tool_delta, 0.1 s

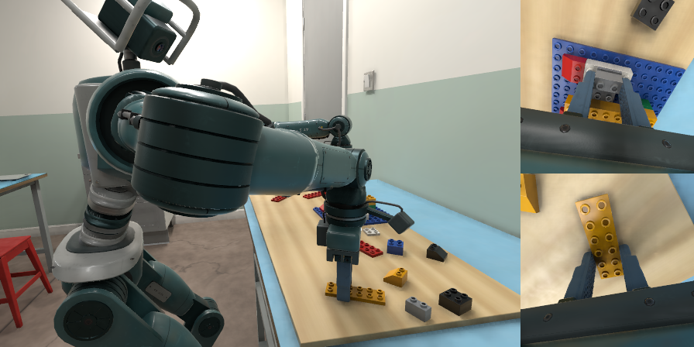R 131 300 452, 0 100 0, -35 0 -94, 31. L 236 259 874, 0 100 0, 99 0 16, 31. Base. Camera 325, -1 21 98, 100 5 0

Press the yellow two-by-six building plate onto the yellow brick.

R500500500500500500469 L502499502500500500469 B500500500
